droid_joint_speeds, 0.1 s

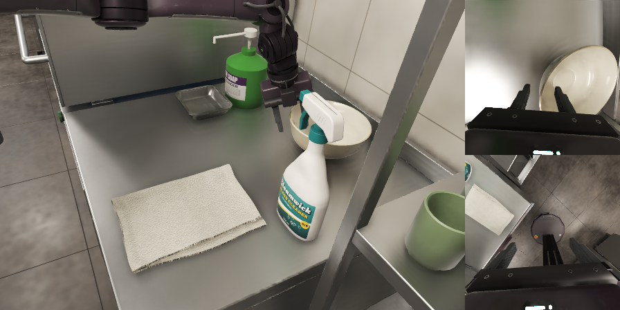R joints 152 8 -104 114 -55 53 -154, 303 55 360, 0 0 -100, 0 -100 0, 110. L joints 54 64 -41 33 -68 -15 -25, 513 687 65, 29 9 -95, 90 30 31, 50. Torso joints 814. Camera 566 -62 547, -20 75 -63, 95 30 6

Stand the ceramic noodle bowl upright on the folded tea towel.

[0.00, 0.00, 0.00, 0.00, 0.00, 0.00, 0.00, 0.00, -0.11, 0.06, 0.04, 0.17, 0.03, 0.01, 0.09, 0.91, 0.000]
